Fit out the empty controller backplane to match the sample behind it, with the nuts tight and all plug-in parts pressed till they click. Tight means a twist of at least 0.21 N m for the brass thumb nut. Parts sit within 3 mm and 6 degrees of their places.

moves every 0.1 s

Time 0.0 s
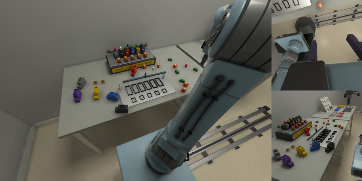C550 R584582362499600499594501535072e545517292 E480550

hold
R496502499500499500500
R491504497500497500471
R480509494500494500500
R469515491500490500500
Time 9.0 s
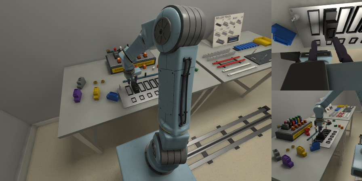C550 R488628371501600501585499553043e525526320 E480550

R459502468500467500500
R455506467500465500500
R457507467500466500500
R465506473500471500500
R473507479499478500500
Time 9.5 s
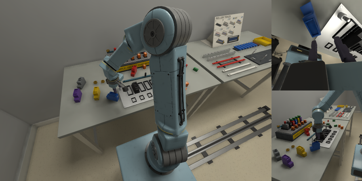C550 R466631355500600501540499591043e518526319 E480550

R483508487499486500500
R491508494500493500500
R496505497
R499502499
hold
hold
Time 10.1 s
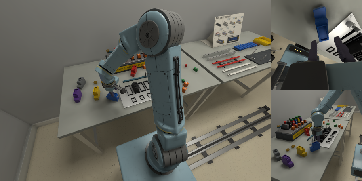C550 R463634352500600500532500595043e515528321 E480550

hold
R497505502500499500500
R494510503
R492518504
R493523503
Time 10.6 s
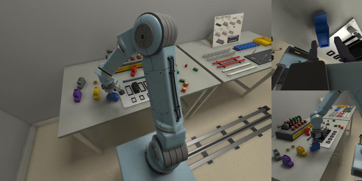C550 R460639354500600500531500595043e512530325 E480550

R495521504
R497514503
R499506502
hold
hold
R500500500500500500460
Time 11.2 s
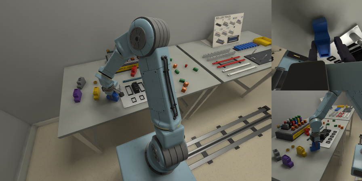C550 R459644355500600500531500595043e509534329 E480550

R500500500500500500460
R500500500500500500460
R500500500500500500463
hold
hold
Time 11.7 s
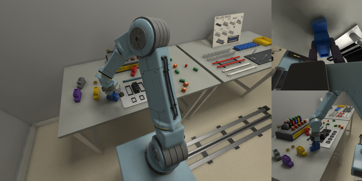C550 R459644355500600500531500595029e509534329 E480550

hold
hold
R500494500
R501486500
R501474500
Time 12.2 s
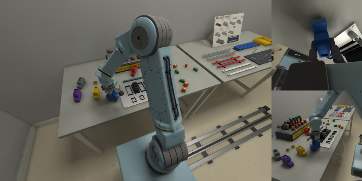C550 R459640355500600500531500595029e510532327 E480550

R503465501500501500500
R512462506500505500500
R524466512500510500500
R536477520499516500500e524489488
R546488525500520500500e524493493
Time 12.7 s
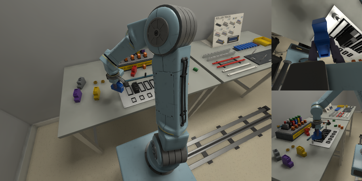C550 R472624361500600500548500588029e520525318 E480550

R552495528500522500500
R551497526500522500500
R550498526500522500500
R551498527500522500500
R553497528500522500500
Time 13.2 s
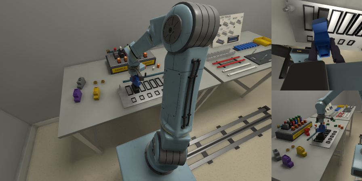C550 R496623374500600500577500564029e530524317 E480550

R551499527500522500500
R544506523500519500500
R536515519500515499500
R524525513500510499500
R512530507501506500500
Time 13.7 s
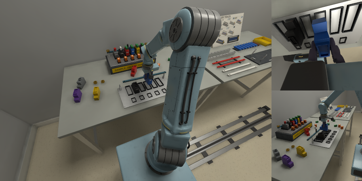C550 R518630386500600500593500536029e536527324 E480550

R505525502
R501517500
R499508500
hold
hold
hold
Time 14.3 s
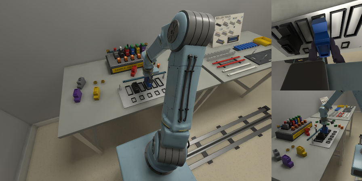C550 R519637386500600501594500535029e536530328 E480550

hold
R501503499
R501506499499500499500
R500508499
R499508500
R500509500
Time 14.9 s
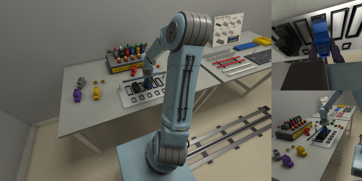C550 R519639386501600500594500535029e536531330 E480550

R501509500
R501509499
R501508499
hold
R501506499500500500500
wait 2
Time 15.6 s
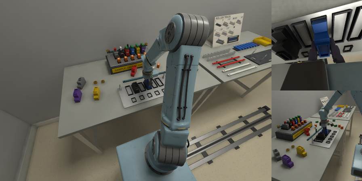C550 R519643386501600500594499535029e536533332 E480550

R500503499
R500501499500500500510
R500500499500500500509
hold
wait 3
R498500500
